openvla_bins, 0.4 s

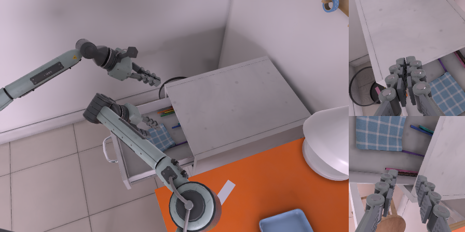R -78 46 862, 46 26 85, 77 -60 -23, 30. L -66 -119 888, 74 28 61, 11 84 -53, 2. Camera 962, -1 -53 -85

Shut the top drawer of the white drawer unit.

183 135 84 132 133 122 66 86 152 125 125 98 103 0
